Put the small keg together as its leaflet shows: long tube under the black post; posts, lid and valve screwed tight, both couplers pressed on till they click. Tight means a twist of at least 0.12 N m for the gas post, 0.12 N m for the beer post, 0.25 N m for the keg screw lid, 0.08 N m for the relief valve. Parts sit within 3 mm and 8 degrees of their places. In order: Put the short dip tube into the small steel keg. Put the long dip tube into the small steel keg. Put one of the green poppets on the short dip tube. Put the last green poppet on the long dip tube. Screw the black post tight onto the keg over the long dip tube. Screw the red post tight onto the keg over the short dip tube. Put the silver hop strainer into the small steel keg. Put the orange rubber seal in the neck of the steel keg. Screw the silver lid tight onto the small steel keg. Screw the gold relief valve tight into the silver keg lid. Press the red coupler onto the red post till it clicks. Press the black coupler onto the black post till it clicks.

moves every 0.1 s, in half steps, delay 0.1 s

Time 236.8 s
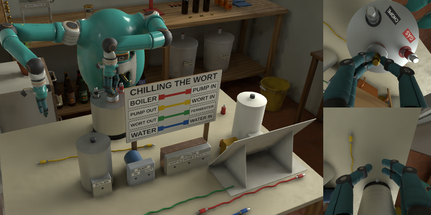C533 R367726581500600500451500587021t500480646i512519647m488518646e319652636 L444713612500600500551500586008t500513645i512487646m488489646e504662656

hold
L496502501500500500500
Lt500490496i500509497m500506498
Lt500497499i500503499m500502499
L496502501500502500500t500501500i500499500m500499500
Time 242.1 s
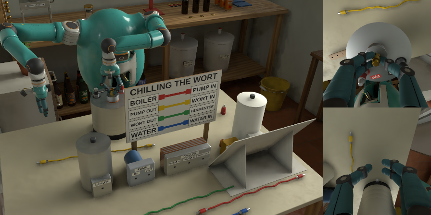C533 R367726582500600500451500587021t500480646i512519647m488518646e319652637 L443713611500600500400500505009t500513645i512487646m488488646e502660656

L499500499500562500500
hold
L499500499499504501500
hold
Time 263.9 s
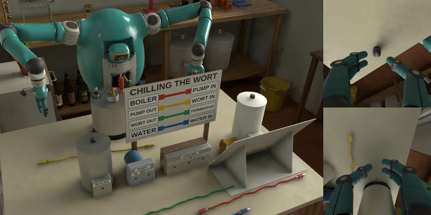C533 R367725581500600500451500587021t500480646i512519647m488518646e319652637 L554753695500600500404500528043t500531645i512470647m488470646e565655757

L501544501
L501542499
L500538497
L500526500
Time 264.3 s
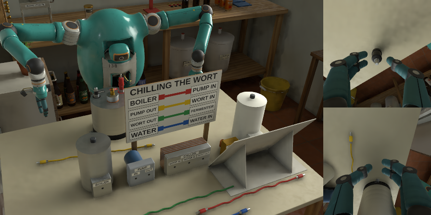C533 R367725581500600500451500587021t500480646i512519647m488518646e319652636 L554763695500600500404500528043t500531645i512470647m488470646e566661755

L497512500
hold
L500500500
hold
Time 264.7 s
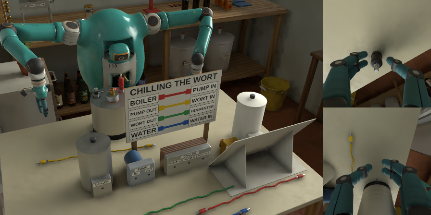C533 R367725581500600500451500587021t500480646i512519647m488518646e319652637 L554766695500600500404500528043t500531645i512470647m488470646e567663754

Lt500492500i500508500m500508500
Lt500488500i500512500m500511500
Lt500488500i500512500m500511500
Lt500488500i500512500m500511500
Lt500498500i500502500m500501500
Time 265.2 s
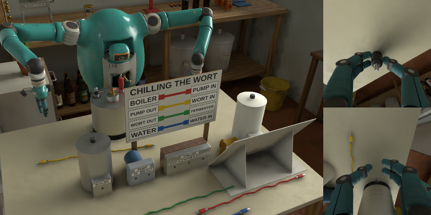C533 R367725581500600500451500587021t500480646i512519647m488518646e319652637 L554766695500600500404500528022t500519645i512481647m488480646e567663754

Lt500494498i500505498m500504499
Lt500490495i500507496m500507497
Lt500488495i500509497m500510497
Lt500488495i500509497m500510497
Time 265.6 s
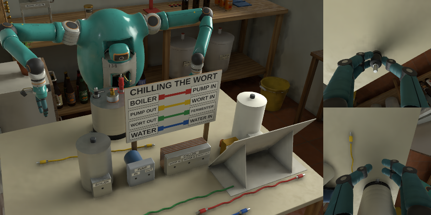C533 R367726581500600500451500587021t500480646i512519647m488518646e319652637 L554766695500600500404500528016t500516645i512484646m488482646e567663754

Lt500489496
hold
hold
L492474497
L482448489
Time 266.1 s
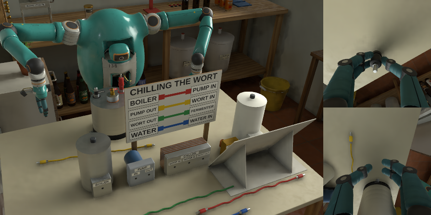C533 R367726581500600500451500587021t500480646i512519647m488518646e319652637 L554766695500600500404500528016t500516645i512484646m488483646e567663754

L458438473
L435444460e504502466
L422448452e509510454
L420448452501500499500
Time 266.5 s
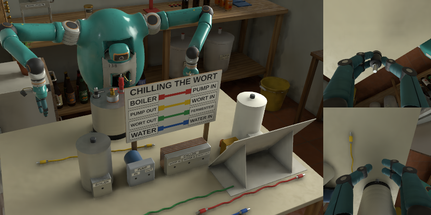C533 R367725581500600500451500587021t500480646i512519647m488518646e319652637 L544753688500600500404500528016t500516645i512484646m488483646e567660752

L419450455
L421452456
L419450458
L419448458
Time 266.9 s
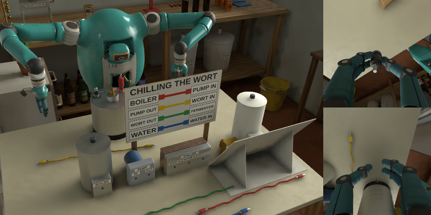C533 R367725581500600500451500587021t500480646i512519647m488518646e319652636 L527743678501600500404501528016t500516645i512484646m488483646e569665739

L422446458503500500500
L422444458e484500400
L422442458e475490400
L422442458
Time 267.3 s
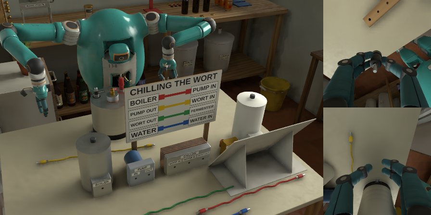C533 R367726581500600500451500587021t500480646i512519647m488518646e319652636 L510731669501600501404501528016t500516645i512484646m488483646e567667718

L422442458
L424446459501500499500
L421446459
L419446458
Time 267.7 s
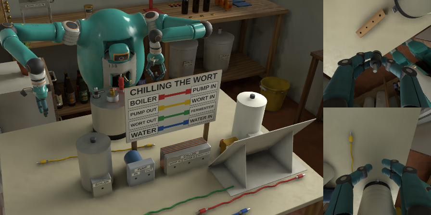C533 R367725581500600500451500587021t500480646i512519647m488518646e319652636 L494718659502600502404501528016t500516645i512484646m488483646e559664697

L418446459
L419448460
L421448459
L421448456500500500500e424460442
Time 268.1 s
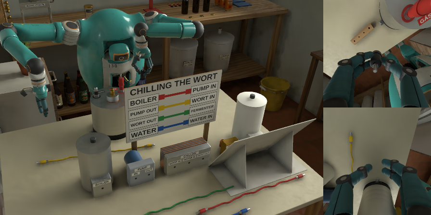C533 R367725581500600500451500587021t500480646i512519647m488518646e319652636 L476707650502600502404501528016t500516645i512484646m488483646e546659679

L421448456
L421448456500500500500
L422448455500500500500e415450467
L419452455e412442476
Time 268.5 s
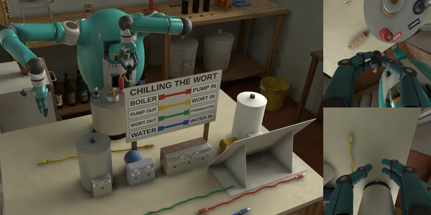C533 R367725581500600500451500587021t500480646i512519647m488518646e319652637 L459695640502600503404501528016t500516645i512484646m488483646e529651667

L414464452500500500500e406458476
L411482449
L411502446
L413522445
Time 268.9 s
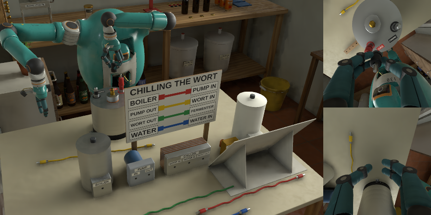C533 R367726581500600500451500587021t500480646i512519647m488518646e319652636 L441689630503600504404501528016t500516645i512484646m488483646e508642661

L417540449499500499500
L425548455
L447552470
L469552485499500501500
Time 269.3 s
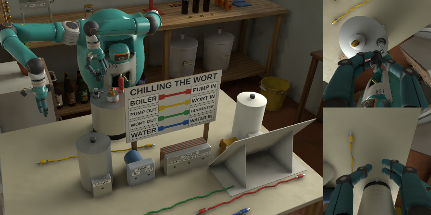C533 R367726581500600500451500587021t500480646i512519647m488518646e319652636 L424697619504600504404502528016t500516645i512484646m488483646e486646657

L489536494
L497516497
hold
hold
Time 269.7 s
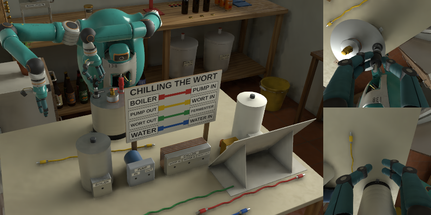C533 R367725581500600500451500587021t500480646i512519647m488518646e319652637 L422704618503600504404502528016t500516645i512484646m488483646e482650656

hold
hold
L501502501
L500506503
L499506501m500510496
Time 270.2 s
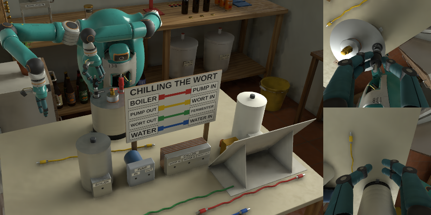C533 R367725581500600500451500587021t500480646i512519647m488518646e319652637 L422704618503600504404502528016t500516645i512484646m488483646e482650656

L499504501
L501504501
L501504501
L500506500
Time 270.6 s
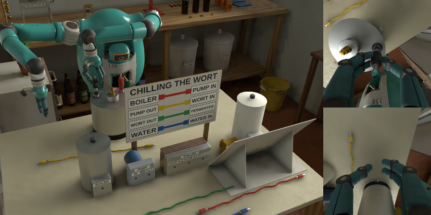C533 R367726581500600500451500587021t500480646i512519647m488518646e319652637 L422705618503600504404502528016t500516645i512484646m488484646e483651656

L500506500
L500506500
L500504500
L497504500
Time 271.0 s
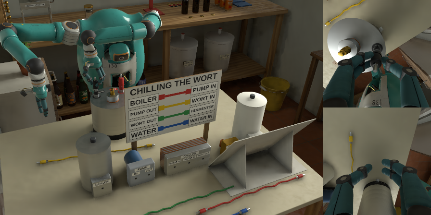C533 R367725581500600500451500587021t500480646i512519647m488518646e319652637 L422706618503600504404502528015t500516645i512484646m488484646e483652656

L497506500
L499504499
hold
hold
hold
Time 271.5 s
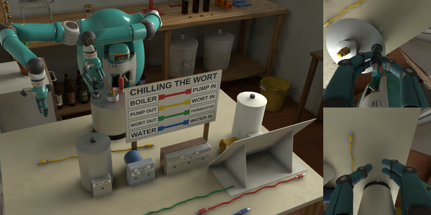C533 R367725581500600500451500587021t500480646i512519647m488518646e319652637 L421707618503600504404502528016t500516645i512484646m488484646e482652656

Lt500483492i500513495m500514494
L501502501t500478489i500517493m500518492
L501504501t500477489i500518493m500519492
L500506500
L500506500
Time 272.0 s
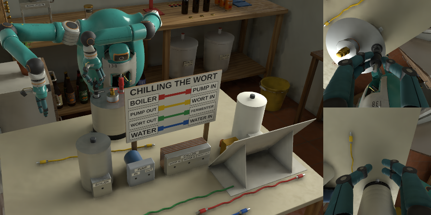C533 R367725581500600500451500587021t500480646i512519647m488518646e319652637 L421708618503600504404502528014t500516644i512484646m488484646e483652656

L501506501
L501506501
L500506500
hold
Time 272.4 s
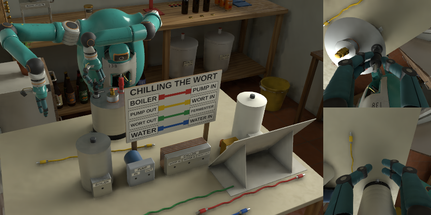C533 R367725581500600500451500587021t500480646i512519647m488518646e319652637 L421709618503600504404502528014t500515644i512484646m488484646e483653656

hold
L500504500
hold
L500506500
hold
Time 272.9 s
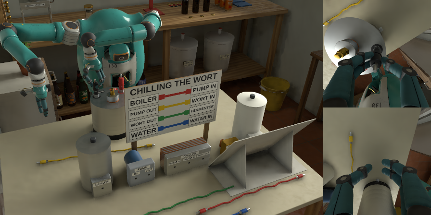C533 R367726581500600500451500587021t500480646i512519647m488518646e319652637 L421709618503600504404502528014t500515644i512484646m488484646e483653656

L500506500
hold
L501506499
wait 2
L501502499
L501496499
L503494500
L501492501
